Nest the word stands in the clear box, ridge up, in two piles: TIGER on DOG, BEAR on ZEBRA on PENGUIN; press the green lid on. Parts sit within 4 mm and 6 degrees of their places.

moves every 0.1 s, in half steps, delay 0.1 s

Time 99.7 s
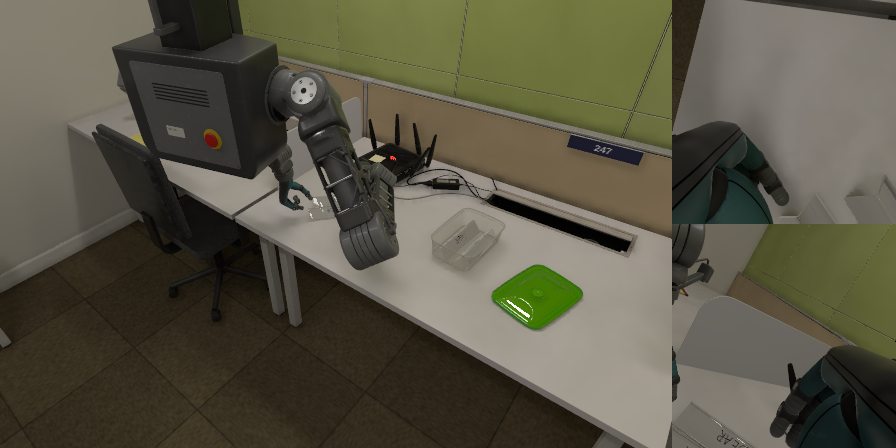C539 R502697543482589541486456589054t514491623i521561625m504561625r491533567e505647416 L463723564574567509566426508022t515479624i515428625m507456574r490460566e370638593

R421590523512512519500
R437574518509510516500
R449556512505508511500e450530523
R471532508504504505500e465518514
hold
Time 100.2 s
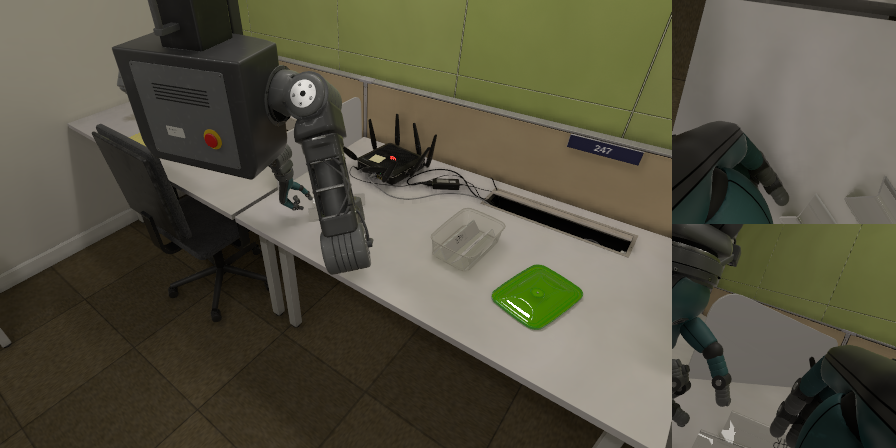C539 R482718549473582551503448585054t514491623i521561625m504561625r491533567e492657423 L462723564574567509566426508022t515479624i515428625m507456574r490460566e370638593

hold
hold
hold
L506516500
L513530501
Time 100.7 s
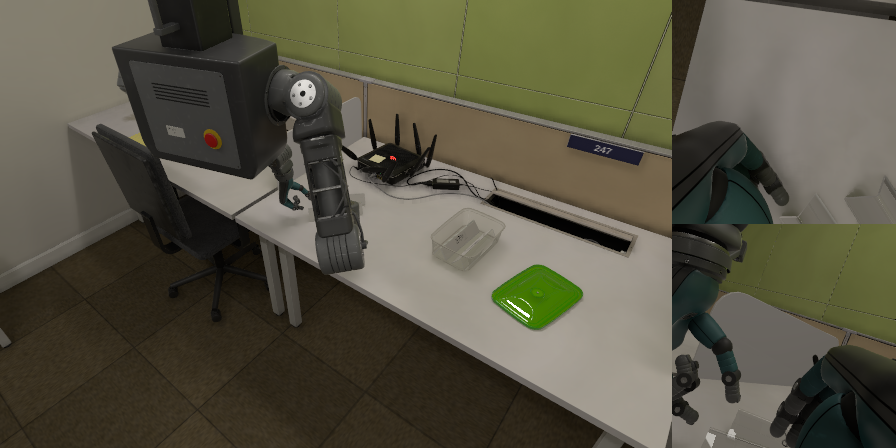C539 R482718550473582551503447585054t514491623i521561625m504561625r491533567e492657423 L463723564574567509566426508022t515479624i515428625m507456574r490460566e371638593

L516538499
L516534499
L526522503
L537506506
L539484505
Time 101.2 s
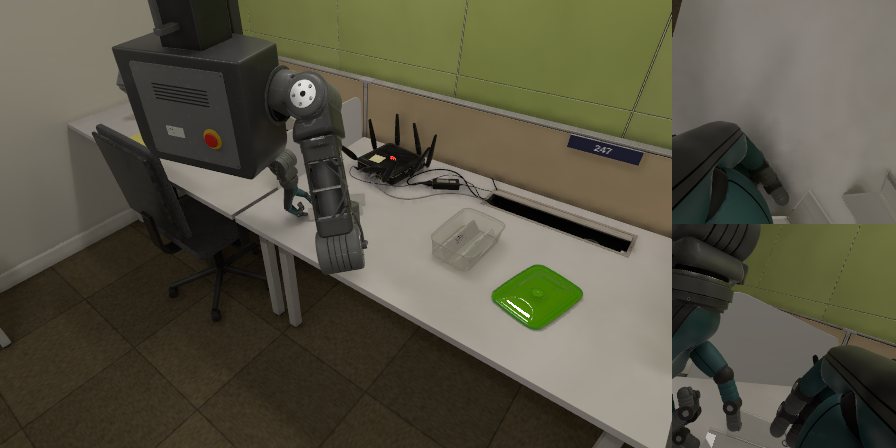C539 R482718549473582551503447585054t514491623i521561625m504561625r491533567e492657423 L468731564574567509566426508022t515479624i515428625m507456574r490460566e377642590

R500500500 L530468504
L520454503
L515446502
L511448501
L509454502
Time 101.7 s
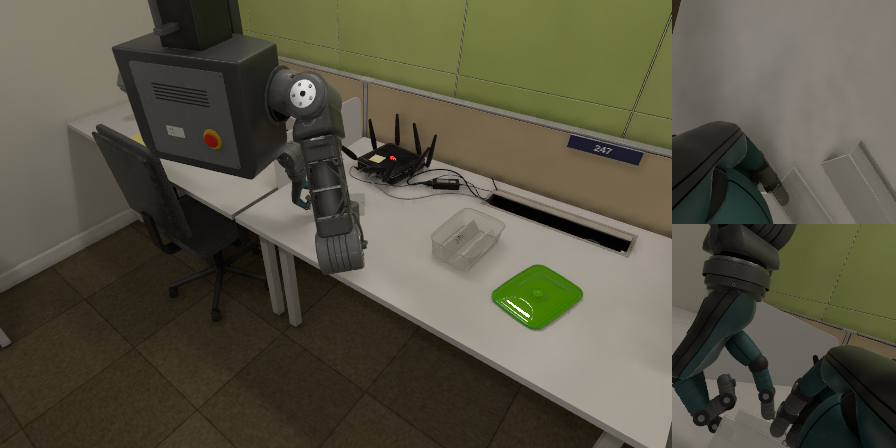C539 R482718550473582551503447585054t514491623i521561625m504561625r491533567e492657423 L474721565574567509566426508022t515479624i515428625m507456574r490460566e380638592

L504472501
hold
hold
Li499500500
hold
R507500510
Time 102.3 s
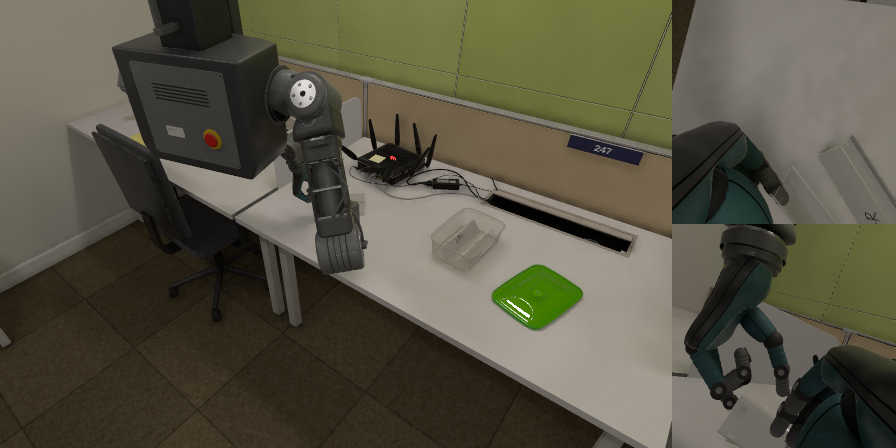C539 R482718550473582551503447585054t514491623i521561625m504561625r491533567e492657423 L475716565574567509566426508022t515479624i515428626m507456574r490460566e380637593

R516502527501498502500
R531506549
R540508568499498502500
R537516573e534530569 Li501500499
R527530565e502534566
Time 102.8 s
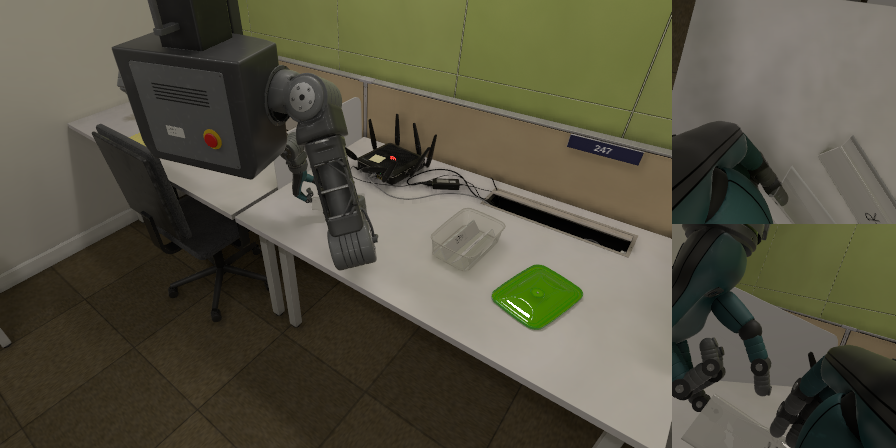C539 R489720562472581551502448585054t514491623i521561625m504561625r491533567e501662434 L475716565574567509566426508022t515479624i515428625m507456574r490460566e380637593

R506540550501498502500e479532556
R495540535e477526544
R495526520500500500500 Li500500501
R498514509
hold
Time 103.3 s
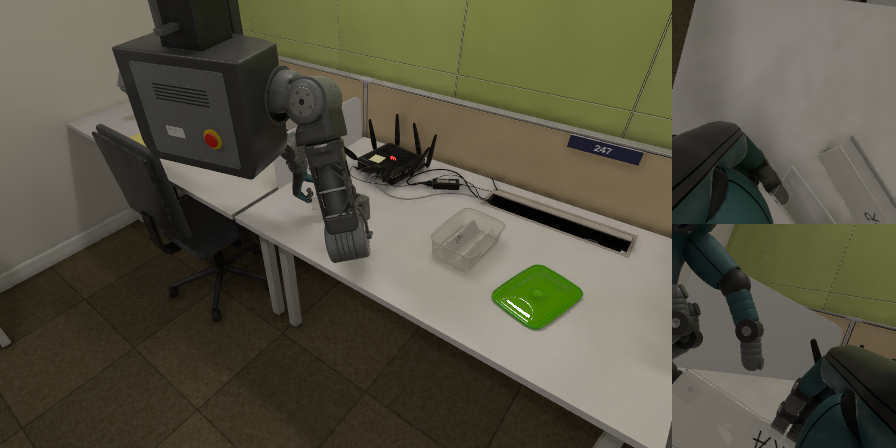C539 R490728570471581551502448585054t514491623i521561625m504561625r491533567e497667444 L475716565574567509566426508022t515479624i515427625m507456574r490460566e380637593

hold
Li499501500
Rt500507501i500494500m500492499
Rt500510501
Rt500510501i500493499m500493499 Li500501500
Ri500495499m500496499
Rt499506500m500496499
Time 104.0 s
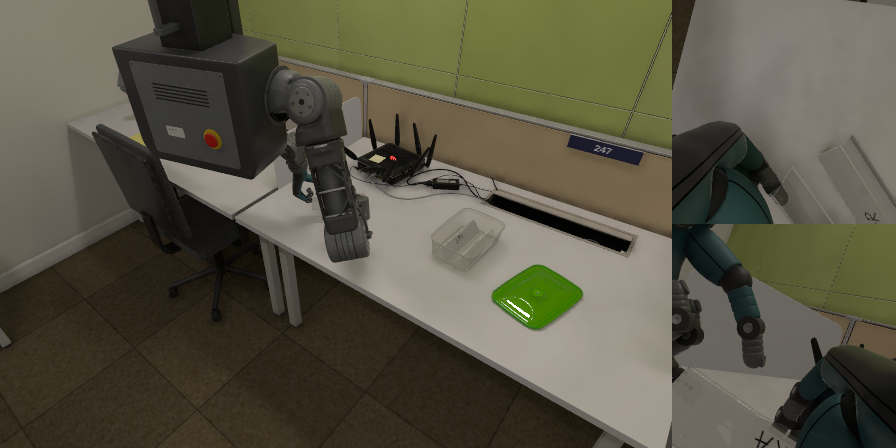C539 R490728570471581551502448585040t514500624i521555625m504554624r491533567e497667444 L475716565574567509566426508022t515479624i515427626m507456574r490460566e380637593

Rt498509500i499494498m500495498
Rt498510500i499493497m501494497
Rt498509501i499491496m501492495
Ri499489495m501491494
Rt498511502i499488495m501491494
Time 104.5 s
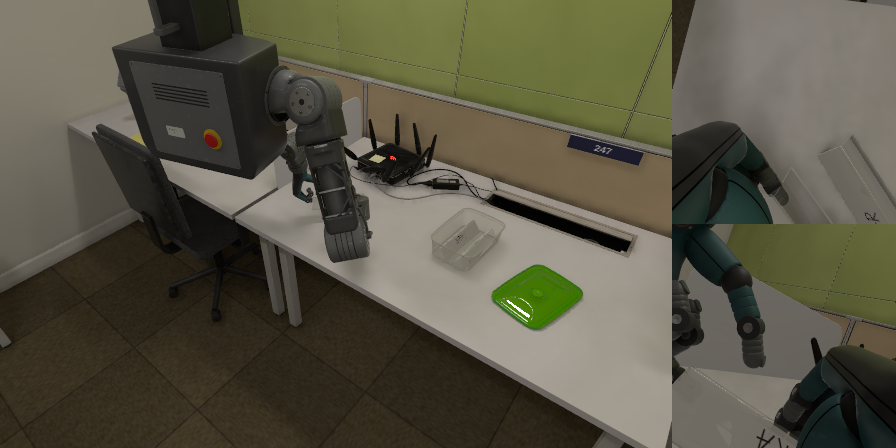C539 R490728570471581551502448585037t513501624i521553624m504553624r491533567e497667444 L475716565574567509566426508022t515479624i515428626m507456574r490460566e380637593

Li501501499
hold
hold
R500500500
L487502499e493494504
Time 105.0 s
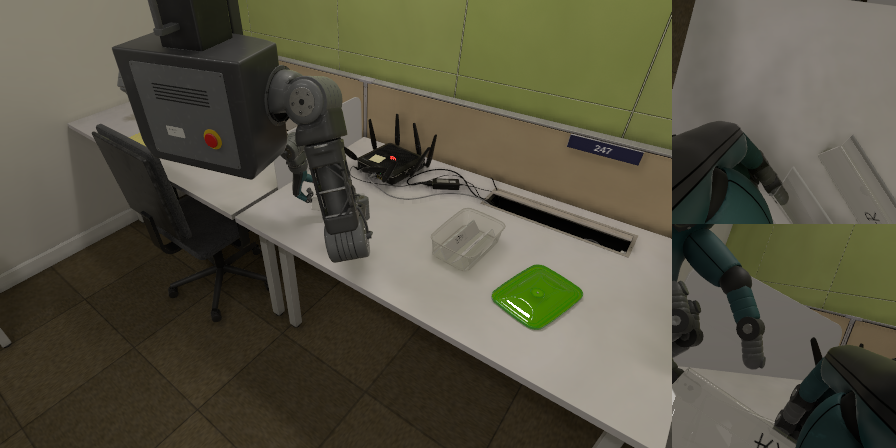C539 R490728570471581551503448585038t512498625i520551624m506551622r491533567e497667444 L475716565574567509566426508022t515479624i515428625m507456574r490460566e380637593

L463506496i500501500e473494508
L431500493
L404486486
L412482498499500502500
L447492526500502506500
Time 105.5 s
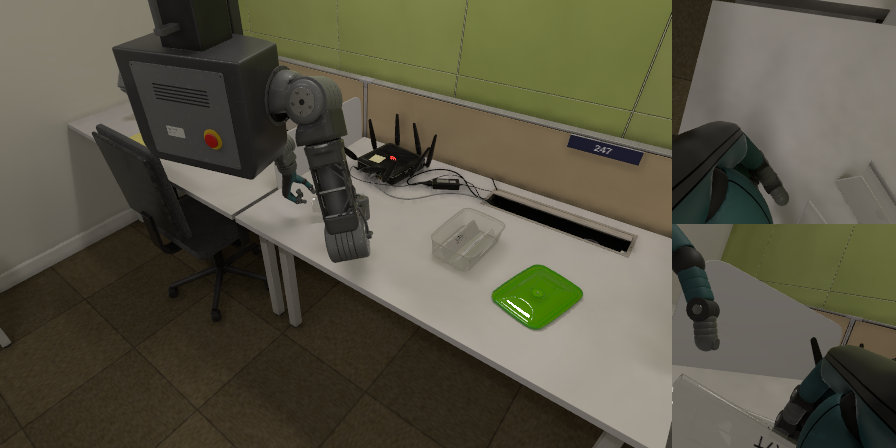C539 R490728570471581551502448585038t510497624i520550624m506551622r491533567e497667444 L460715563574567509566426508021t515479624i515428625m507456574r490460566e366634595

Re515496500 L484502538500504508500i500499500
Re542490501 L499504527
Re559484504
Re557484504
R500500500e548484507
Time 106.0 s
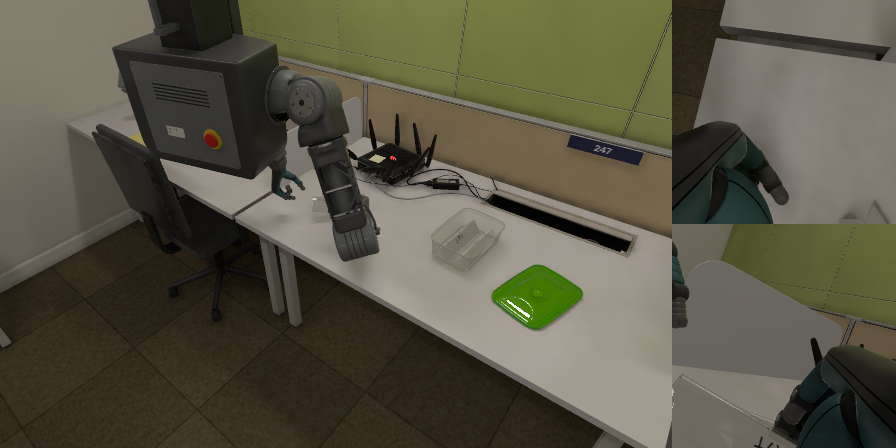C539 R490728570471581551502448585038t510497624i520550624m506551622r491533567e503666444 L456715569571570508569428507022t515479624i515427625m507456574r490460566e364632597

Re537488506
Re531490506
Re526492505
Re523492506
Re518492505
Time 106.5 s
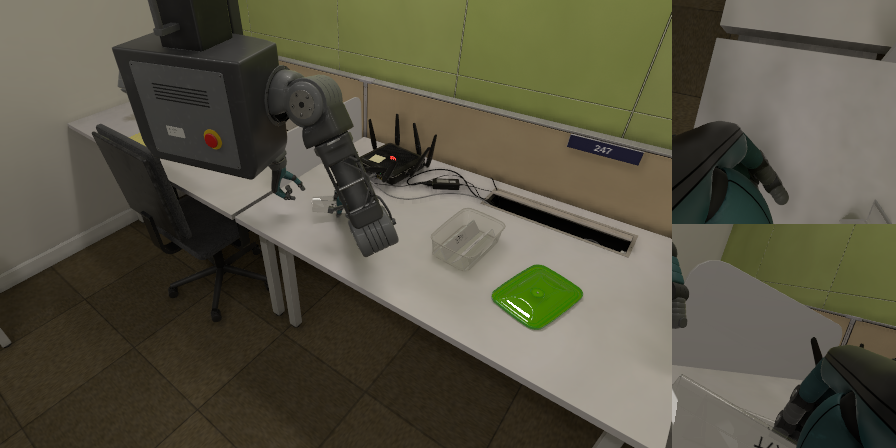C539 R490728570471581550502448585038t510497624i520550624m506551622r491533567e514662446 L456715568571570508569428507022t515479624i515427625m507456574r490460566e364632597

R500498500e516492504
Re516494504
Re514494504
Re514496504
R501496502501500498500 L503502503
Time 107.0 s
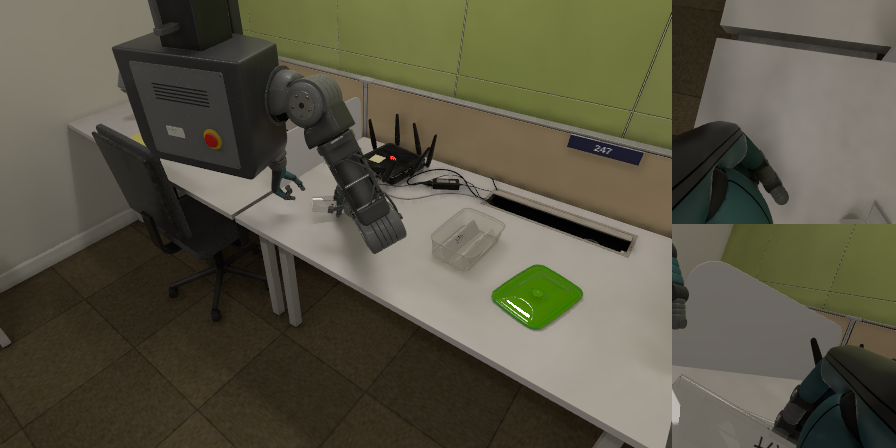C539 R490728570471581550502448585038t510497624i520550624m506551622r491533567e517661447 L456715568571570508569428507022t515479624i515427625m507456574r490460566e364632596

R500476500502500491500 L523518531500504500500
R496448499503502480500 L545534564499508498500
R503418495502506470500e495484460 L553538574500508494500e534498501
R513402488499514469500e485484448 L540530559500506492500
R545412468487532483500 L520518532
